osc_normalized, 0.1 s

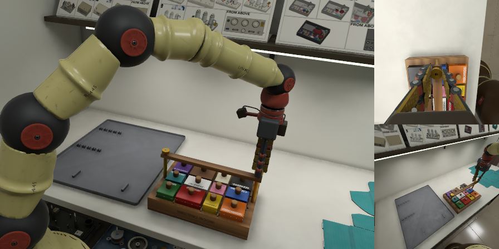R 641 -203 1043, 0 0 -100, -90 -43 0, 23. Base. Camera -55 -549 1545, 65 61 -45, 71 -70 6

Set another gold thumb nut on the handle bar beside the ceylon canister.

[0.000, 0.000, -0.002, 0.000, 0.000, 0.000, 0.99, 0.000, 0.000, 0.000]
